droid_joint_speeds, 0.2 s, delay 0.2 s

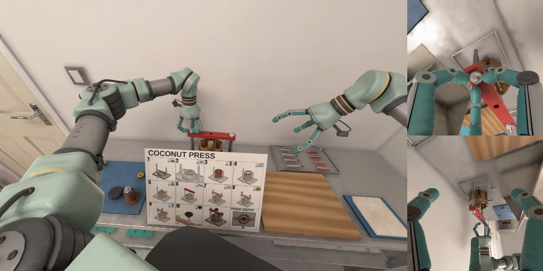R joints 90 23 -74 61 -101 99 38, 630 -63 284, 0 56 -83, -86 42 28, 130, tips 0 -73 147, 63 36 147, -63 36 147. L joints 94 45 -94 78 -122 108 16, 577 331 194, 0 0 -100, 95 31 0, 23, tips 0 22 132, 16 -9 132, -16 -8 132. Torso joints 441. Base. Head 26 40. Camera 105 38 636, 68 33 -65, 44 -90 0

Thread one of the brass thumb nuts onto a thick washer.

[0.00, 0.00, 0.00, 0.00, 0.00, 0.00, 0.00, 0.09, 0.000, 0.000, 0.000, 0.000, 0.000, 0.000, 0.000, 0.000, 0.000, -0.23, 0.63, 0.15, 0.71, -0.14, -0.07, 1.11, 0.70, 0.000, 0.000, 0.000, 0.000, 0.000, 0.000, -0.001, -0.006, 0.005, 0.000, 0.000, 0.000, 0.00, 0.00, 0.00]
